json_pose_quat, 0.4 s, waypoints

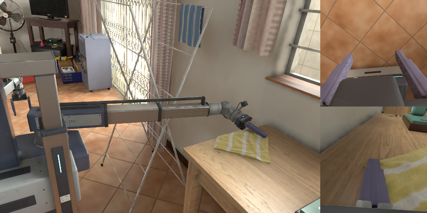R -410 -1041 772, -97 -16 -17, -16 99 0, 0. L 654 -42 577, 0 0 -100, 0 -100 0, 80. Camera -990 -148 1343, 78 -45 -43, -47 -88 5
{"right": {"position": [-0.410, -1.041, 0.772], "rotation": [0.641, 0.062, -0.763, 0.052], "gripper": 0.000}, "left": {"position": [0.654, -0.042, 0.577], "rotation": [0.000, -1.000, 0.000, 0.000], "gripper": 0.080}}

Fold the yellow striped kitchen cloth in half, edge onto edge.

{"right": {"position": [-0.398, -1.028, 0.795], "rotation": [0.679, 0.070, -0.728, 0.067]}}
